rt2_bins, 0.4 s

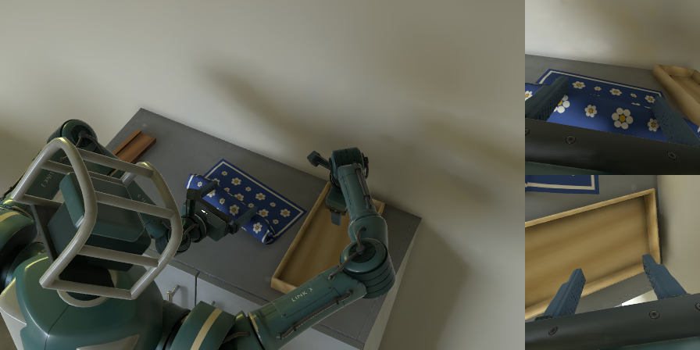R 618 -271 113, 32 1 -95, 95 -1 32, 76. L 555 -20 58, 96 -22 -15, -22 -97 -1, 110. Base. Camera -602 -533 1483, 64 25 -73, 43 -90 7

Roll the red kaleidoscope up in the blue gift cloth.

0 128 128 128 128 128 128 80 144 125 127 128 128 128 0 128 128 128
